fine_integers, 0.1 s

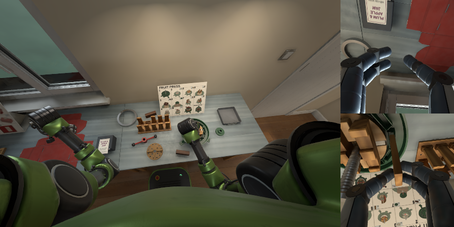R 429 -163 189, 38 11 -92, -6 99 9, 6, tips 0 -11 145, 12 12 146, -12 12 146. L 417 564 314, 18 1 -98, -7 100 0, 20, tips 0 19 146, 12 -18 147, -12 -17 146. Base. Head -6 59. Camera 100 -5 950, 51 -5 -86, -10 -99 0
42857,-16299,18943,-616,27462,1414,603,0,-1136,14451,1151,1187,14578,-1152,1168,14639,41728,56400,31447,-1006,29614,102,1954,0,1900,14575,1151,-1790,14671,-1152,-1738,14644,0,0,0,-1008,10289

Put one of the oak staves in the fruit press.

42836,-16314,18189,-615,27446,1486,0,0,680,13548,1151,-386,13821,-1151,-513,13858,41730,56393,31455,-1006,29613,102,1951,0,1900,14517,1152,-1797,14613,-1151,-1751,14645,-3,9,1,-1010,10289
